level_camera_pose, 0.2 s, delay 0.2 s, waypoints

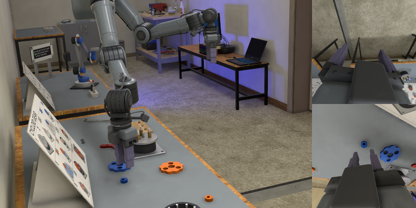R -139 569 1275, 0 100 1, -70 0 72, 36. L 246 399 2061, 0 100 0, 6 0 -100, 94. Base. Camera 1488, -2 28 96, 100 7 0
R465642569500600501430500572036 L561600765500600500506500400094 B500500500

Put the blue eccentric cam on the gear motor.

R465647569500600500430500572036
